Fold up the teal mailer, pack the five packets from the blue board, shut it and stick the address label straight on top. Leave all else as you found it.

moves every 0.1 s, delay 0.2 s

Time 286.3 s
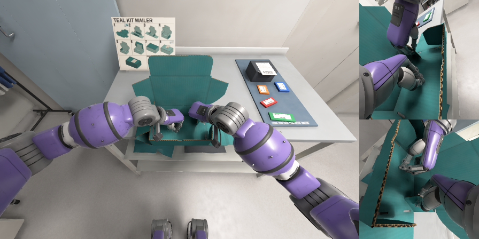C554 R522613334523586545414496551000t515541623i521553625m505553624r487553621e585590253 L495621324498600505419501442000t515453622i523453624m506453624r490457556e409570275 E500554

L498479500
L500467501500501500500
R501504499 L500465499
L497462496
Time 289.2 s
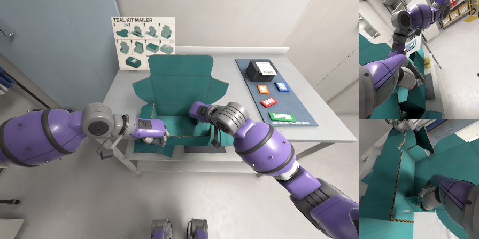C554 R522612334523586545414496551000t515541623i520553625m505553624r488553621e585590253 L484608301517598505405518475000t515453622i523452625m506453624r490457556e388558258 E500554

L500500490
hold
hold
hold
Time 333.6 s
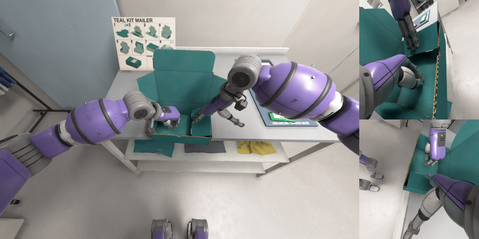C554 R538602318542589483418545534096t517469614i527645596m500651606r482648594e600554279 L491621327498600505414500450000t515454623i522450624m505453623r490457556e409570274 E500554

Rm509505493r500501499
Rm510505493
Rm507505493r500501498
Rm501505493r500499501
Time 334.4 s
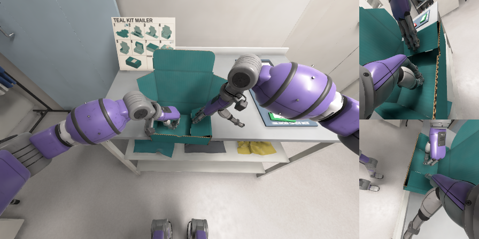C554 R538603318542589483418546534096t517469614i527645596m505656599r482646596e600554279 L491621327498600505414500450000t515454623i522450624m505453623r490457556e409570274 E500554

Rm499501499r501496503
Rm507496506r501495505
Rm510494509r501494507
hold
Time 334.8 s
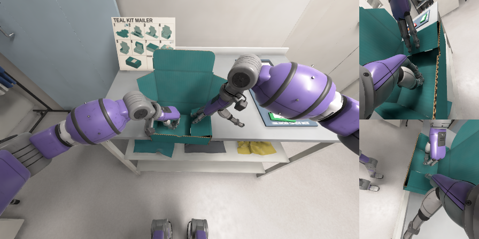C554 R538603318542589483418545534096t517469614i527645596m498659595r482645596e600554279 L491621327498600505414500450000t515454623i522450624m505453623r490457556e409570274 E500554

Rm504496505r501495506
Rm503496504r500496506
Rm501498502r500497504
Rm500499501r499499501
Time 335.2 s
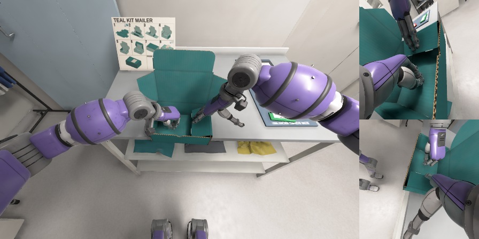C554 R538602318542589483418545534096t517469614i527645596m505653602r483643600e600554279 L491621327498600505414500450000t515454623i522450624m505453623r490457556e409570274 E500554

Rm499501500r499502498
R501500501500500501500m498501499r499503495
R502497500502500507500m497501499r499504493
R503494499505500513500m497502497r499505493
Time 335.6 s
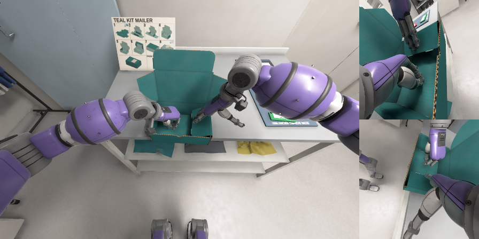C554 R538602318542589483417545534096t517469614i527645596m505654601r482645598e600554279 L491621327498600505414500450000t515454623i522450624m505453623r490457556e409570274 E500554

R508492500506499515500m497505493r500505493
R512490501506498514500m499505493r500503496
R515489501505497512500m501505493r501500500
R517489501504497511500m504505493
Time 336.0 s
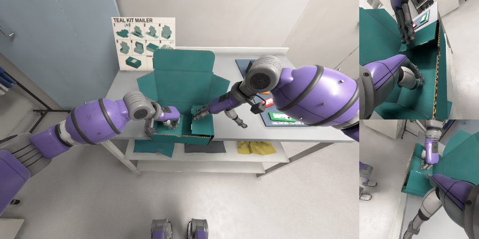C554 R541599318523597491410525536096t517469614i527645596m502655600r482647595e609552269 L491621327498600505414500450000t515454623i522450624m505453623r490457556e409570274 E500554

R518489501502498508500m506505493
R520488501502498506500m506504493
R523485499502498506500m500498502
R528482496502499506500m497496505
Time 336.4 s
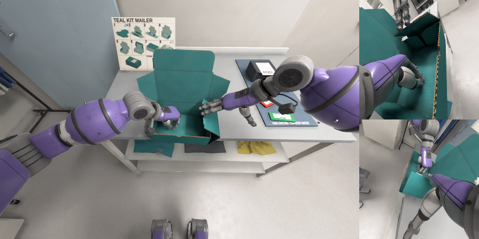C554 R549593318509600498406510532096t517469614i527645596m508660593r483646596e616548260 L491621327498600505414500450000t515454623i522450624m505453623r490457556e409570274 E500554

R534478493501500506500
R535477492501500506500
R522486495
R507497498500500501500
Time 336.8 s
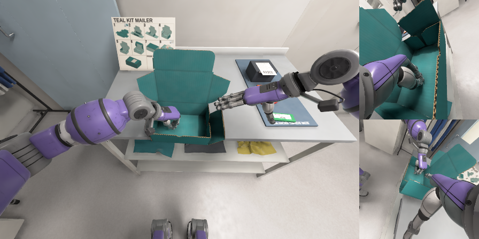C554 R561585315501600500405501532096t517469614i527645596m505654602r483646596e623539248 L491621327498600505414500450000t515454623i522450624m505453623r490457556e409570274 E500554

R500501501
hold
R500500501
Rr499502498
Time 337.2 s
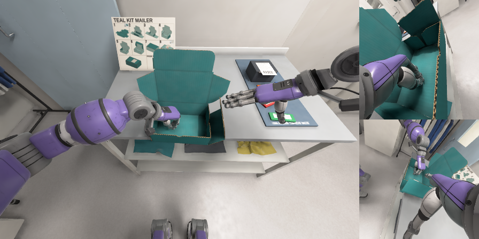C554 R563584315500600500405500532096t517469614i527645596m505654602r483646596e624538247 L491621327498600505414500450000t515454623i522450624m505453623r490457556e409570274 E500554

Rt500501501i500499502m500502497
Rt500505503i499490511m500498502r500491509
Rt499511506i498476521m501479516r502450526
Rt498515507i498467524m501463520r506407508
Rt498514506m501460516r507408462
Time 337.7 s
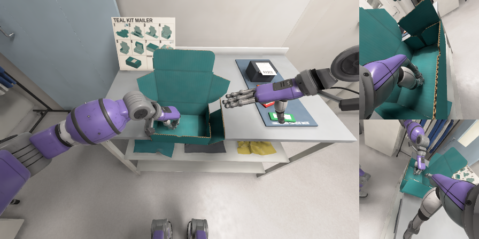C554 R563584315500600500405500532096t517474617i526634607m505648609r483632609e624538247 L491621327498600505414500450000t515454623i522450624m505453623r490457556e409570274 E500554

Ri499487507r506445450
Ri499493503m501489502r502485465
hold
Ri500496501m500498500r500500494
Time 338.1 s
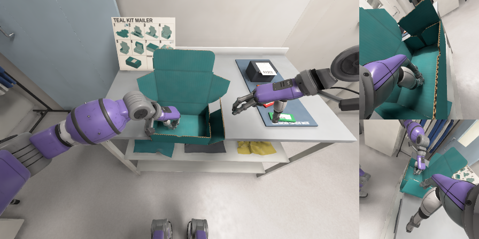C554 R563584315500600500405500532096t515487623i524610623m506609625r490540574e624538247 L491621327498600505414500450000t515454623i522450624m505453623r490457556e409570274 E500554

R498502502502500504500t500506502i500493502m500493500
R495503504505502511500t500511501i500489501m500488500
R494504505507503515500t500512501i500485501m500488500
R494504505508503516500t500511500m500488500
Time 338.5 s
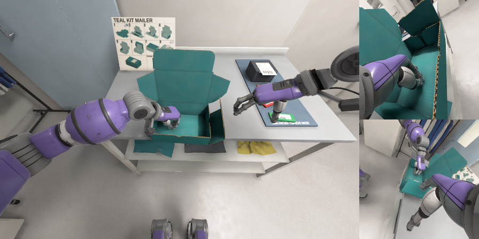C554 R561584315493600503406493533092t515493625i524600625m506600625r490540566e624537245 L491621327498600505414500450000t515454623i522450624m505453623r490457556e409570274 E500554

R493504505509503516500t500510500i500489500m500488500
R493505505509504516500t500512500i500490500m500488500
R494505506508504516500t500505500i500498500m500498500
R493505506508503516500t501519498i500492499m500492498r500501498
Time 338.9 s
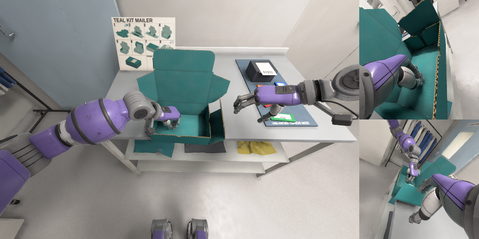C554 R557586318471594517412467535062t515507625i524584626m506585625r490540566e626536239 L491621327498600505414500450000t515454623i522450624m505453623r490457556e409570274 E500554

R492505505508503516500t500502500i500498500m500497500r500500501
R492506505508503516500t500507500i500495500m500495500r500500501
R492515505508502515500t500494500i500501500m500501501
R490529504507499515500t500497500e488547498
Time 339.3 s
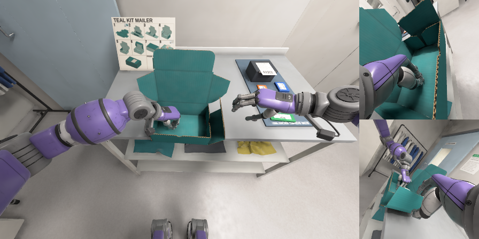C554 R554587320453584527423446534047t515517624i524580625m506580625r490540566e625539238 L491621327498600505414500450000t515454623i522450624m505453623r490457556e409570274 E500554

R489539502507497514500e479564496
R488543500506496513500e471568495
R485533500504496509500e472553497
R482513501501498504500e482530499
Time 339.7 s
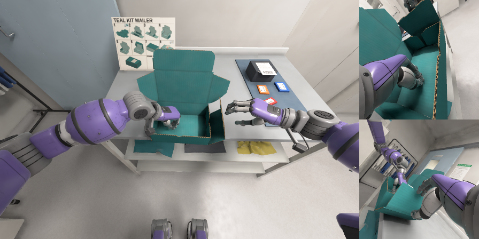C554 R549599321436569534436428526051t515514624i524580625m506580625r490540566e617563236 L491621327498600505414500450000t515454623i522450624m505453623r490457556e409570274 E500554

R481498502e491514499
R481495502e493510499
R481495503499500498500e493509502
R481497503499499496500e495505505
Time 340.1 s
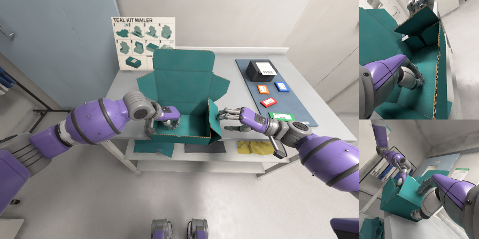C554 R540603321431564534440423523052t515514624i523580625m506580625r490540566e611572236 L491621327498600505414500450000t515454623i522450624m505453623r490457556e409570274 E500554

R480498503498498493500e499499510
R479500503496498491500e503493516
R482501503496497488500e507485521
R487501503495497486500i501500501
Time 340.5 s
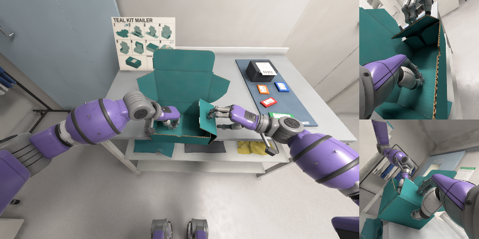C554 R533602322435570531434429523052t515514624i523580625m506581625r490540566e610572240 L491621327498600505414500450000t515454623i522450624m505453623r490457556e409570274 E500554

R491501503495498484500
R493502502494498483500
R494502502494497483500
R494502502495497483500
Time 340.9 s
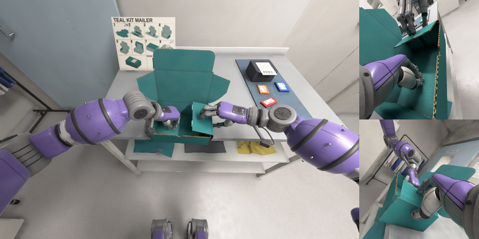C554 R528603323451584523420446525052t515514624i524581626m506581625r490540566e614563250 L491621327498600505414500450000t515454623i522450624m505453623r490457556e409570274 E500554

R494503501495498483500i500500499
R494504501495498482500
R495504502495498482500i499500499
R495505502495498482500
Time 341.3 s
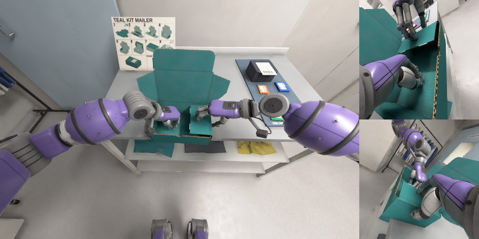C554 R526605323473595515408470525052t515513624i524580626m506581625r490540566e612558260 L491621327498600505414500450000t515454623i522450624m505453623r490457556e409570274 E500554

R496505501495498483500e486496525
R496506501495498483500e484496525
R497504501497498487500
R498503501498499493500
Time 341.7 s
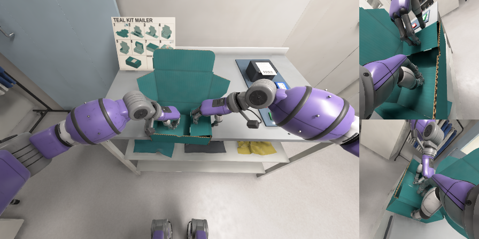C554 R526607323498600508403496523052t515513624i523580625m506581625r490540566e606557270 L491621327498600505414500450000t515454623i522450624m505453623r490457556e409570274 E500554

hold
hold
Rt500501500
R502502499500499500500t500506500i500494500m500494500
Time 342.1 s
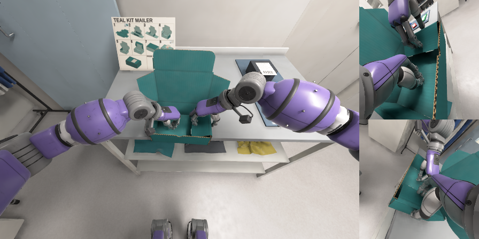C554 R525608323507600505403506522052t515513624i523580625m506581625r490540566e604557273 L491621327498600505414500450000t515454623i522450624m505453623r490457556e409570274 E500554

R503504499500498500500t500512500i500488500m500489500
R504505498500497500500t500512500m500488500
R504506498500497500500t500498500i500489500m500498500
R504506498500498500500t501506499i500501500m500499499r500500499
R504506499499498500500r500500498
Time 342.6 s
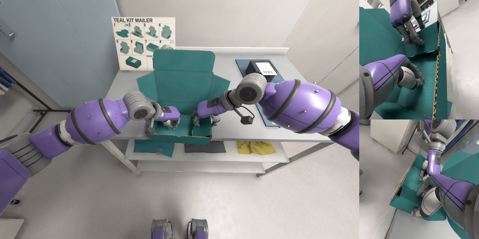C554 R526609322507600506402505519036t514520625i523570625m506573626r490540566e605557272 L491621327498600505414500450000t515454623i522450624m505453623r490457556e409570274 E500554

R505505499t501510498i500498499m500495499
R505504500t500506499r500500498
R503503500i500495499
Ri500495499m500496499
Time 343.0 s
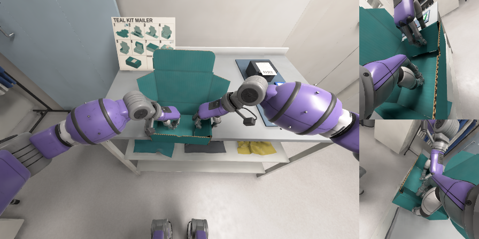C554 R528610322506600506402505517031t515526624i523571625m506573625r490540564e606557271 L492621327498600505414500450000t515454623i522450624m505453623r490457556e409570274 E500554

Rm500496499
hold
hold
Rt501502500i499496500
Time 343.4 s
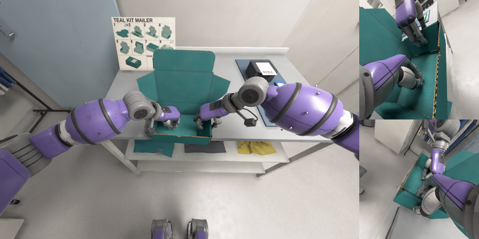C554 R528611321506600506402505517028t515527623i524569625m506570625r490540563e606557270 L492621327498600505414500450000t515454623i522450624m505453623r490457556e409570274 E500554

R501501501
R501503501t501503500
R502505501m500497500
R502507501t500503499i500496499m500497500
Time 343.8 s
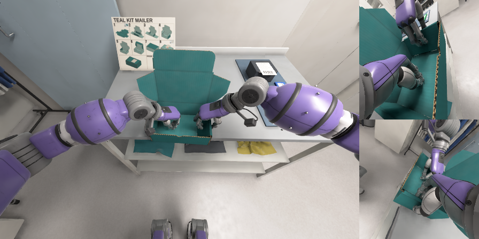C554 R528611321506600506402505517026t515528624i523568625m506569624r490540563e606557270 L492621327498600505414500450000t515454623i522450624m505453623r490457556e409570274 E500554

R502507501t500504499i500496499m500497500
R501507500t500505499i500496499r500501499
R501506500t500505499m500497499
R501507500t500506499i500496500
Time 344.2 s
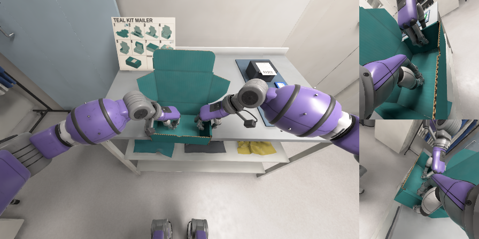C554 R529613322506600506402505517021t515530623i523565624m506566624r490540563e606558270 L492621327498600505414500450000t515454623i522450624m505453623r490457556e409570274 E500554

R501507500t500508498m500497499r500500499
R502508500t500509498i499496499m500497500
R502508500t501511497i499495499m500496500
Rt501513497r500499500
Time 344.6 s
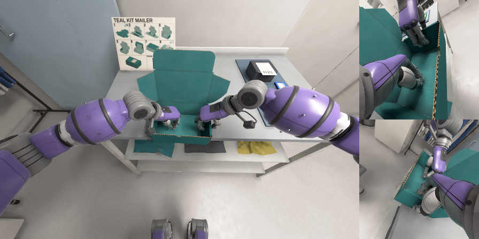C554 R529613322506600507402505517018t515531623i524562625m506564623r490542561e606558270 L492621327498600505414500450000t515454623i522450624m505453623r490457556e409570274 E500554

Rt501514496i500495499m500496499r500500499
Rt501516495i499494498
Rt501517495i499493498m499495498r500500498
Rt501513496i499495498m499496499r500500498
R502507500t501511497i500496499m500497499r500500498
Rt502510498m500497500
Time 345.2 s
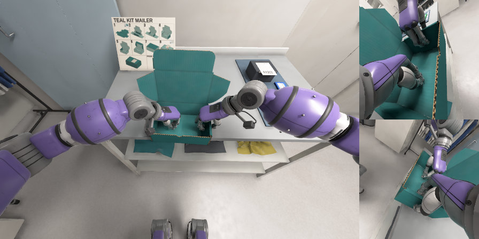C554 R529614322506600506402505517016t514531623i523562624m506563624r490543557e606558270 L492621327498600505414501450000t515454623i522450624m505453623r490457556e409570274 E500554

Rm500498500r500501499
hold
Rt501509498i499497500r500500499
Rt501507498m500498500
Rt501506498m500499500
Rt501505499i500497499
Rt501504499i500498499r500500501
R502505500t502509498i500495498m500497499r500499502
R502502500t503522493i498489497m499491497r500499503
R503500500t504531487i498484495m499487495
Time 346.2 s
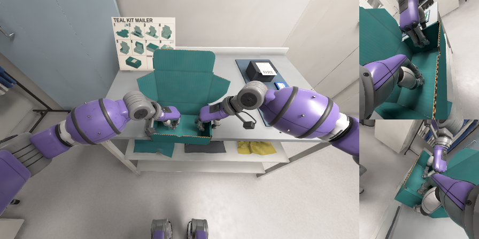C554 R529614322506600506402505517018t515531624i524563625m506564624r490543556e606558270 L492621327498600505414501450000t515454623i522450624m505453623r490457556e409570274 E500554

R503498500t504531487i498483494m499486494r500500501
R503497500t505531486i497481493m500484493
R502496501t505532485i497481493m500483493
R501495501500500500500t505534484i497480492m499483493
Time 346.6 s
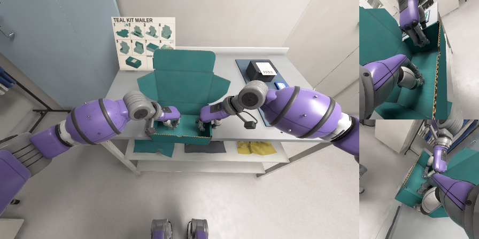C554 R530613321507600506402505516013t515534624i523561625m507562624r490543557e606558269 L492621327498600505414501450000t515454623i523450624m505453623r490457556e409570274 E500554

R500495501t505535483m498484493 Li497516491
R501495501t505537481i496482492m498484493r500499500
Rt506538480
hold
